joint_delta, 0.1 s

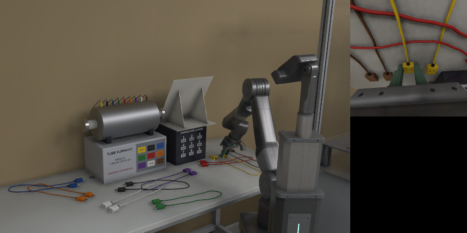R joints -14 41 81 22 32 -39, 661 130 17, 40 30 -87, -60 80 0, 24. Torso joints 330. Base. Camera -1393 466 781, 97 -3 -25, -2 -100 1

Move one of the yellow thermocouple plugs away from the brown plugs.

R502482504489513515476 B500500500
